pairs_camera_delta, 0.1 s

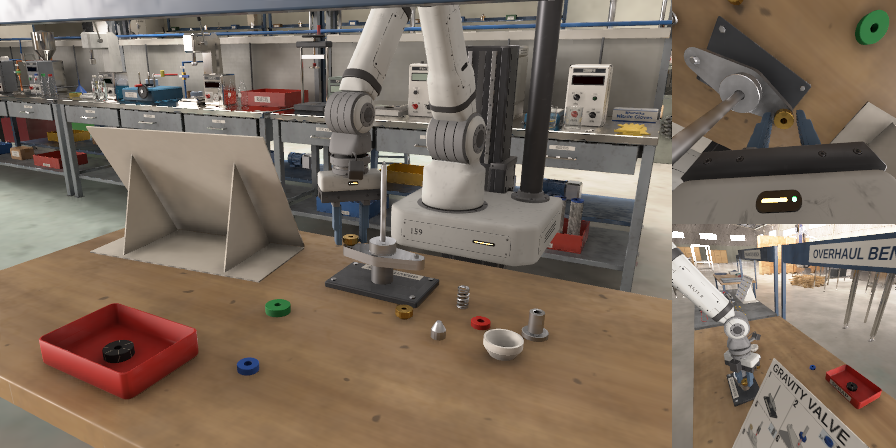R 27 23 1001, 1 95 31, -99 7 -16, 35. Base. Camera 420, -1 -95 -31

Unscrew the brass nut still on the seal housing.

position x=+0 y=+0 z=+0 rotation rx=+0.0 ry=+0.1 rz=+0.1 | base forward=+0 left=+0 turn_left=+0.0
